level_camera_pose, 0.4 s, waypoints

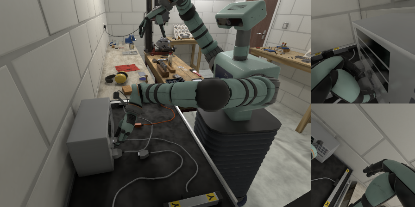R -11 102 752, 0 100 0, -100 0 -9, 81, tips 13 -10 103, 18 89 104, 3 89 105. L -144 422 437, -56 82 -14, -25 0 97, 15, tips 13 -20 104, 13 -58 105, 5 -37 53. Base. Camera 468, 0 51 86, 100 -1 0
R497526438500600500400500491081t500500500i500500500m500500500 L464606359444582486475500597015t500500500i500500500m500500500 B500500500

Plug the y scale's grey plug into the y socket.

L463606359444582485475500597000t505467485i506533483
